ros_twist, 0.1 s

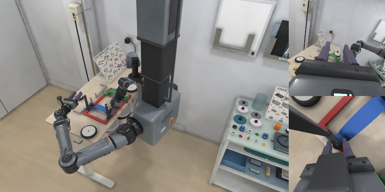R 464 -27 936, 21 45 -87, 91 -43 0, 38. L 550 183 1241, 29 -95 13, -95 -27 16, 43. Base. Camera -538 811 2228, 46 -60 -66, -79 -61 -1

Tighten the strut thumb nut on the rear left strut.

right_twist: {linear: {x: -0.003, y: 0.000, z: 0.000}, angular: {x: -0.02, y: -0.02, z: 1.83}}
right_gripper: {position: 0.038}
left_twist: {linear: {x: 0.000, y: 0.000, z: 0.000}, angular: {x: 0.00, y: 0.00, z: 0.00}}
left_gripper: {position: 0.043}
cmd_vel: {linear: {x: 0.000, y: 0.000}, angular: {z: 0.00}}
